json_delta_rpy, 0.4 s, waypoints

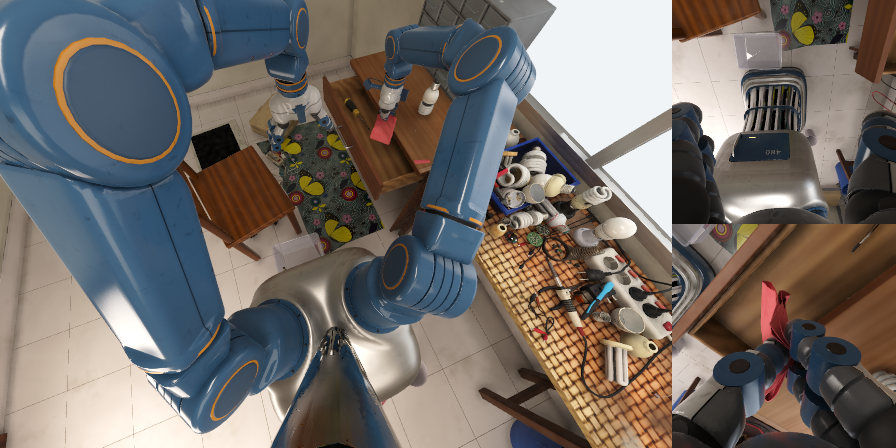R 556 -409 232, 1 -2 -100, 71 -70 3, 0, tips 0 -6 117, 17 9 120, -17 9 120. L 439 -89 387, 0 0 -100, 0 -100 0, 115, tips 0 72 116, 15 -71 117, -15 -71 117. Camera 33 -21 811, 34 -13 -93, -36 -93 0

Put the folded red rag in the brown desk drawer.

{"right": {"position": {"x": 20.4, "y": 4.5, "z": -25.7}, "rotation": {"roll": 1.3, "pitch": 0.3, "yaw": 24.6}, "thumb": {"thumb_x": 0.0, "thumb_y": 10.0, "thumb_z": -6.3}, "index": {"index_x": -1.9, "index_y": -8.2, "index_z": -4.1}, "middle": {"middle_x": 1.9, "middle_y": -7.8, "middle_z": -3.9}}, "left": {"position": {"x": -0.1, "y": 0.1, "z": 0.0}}}
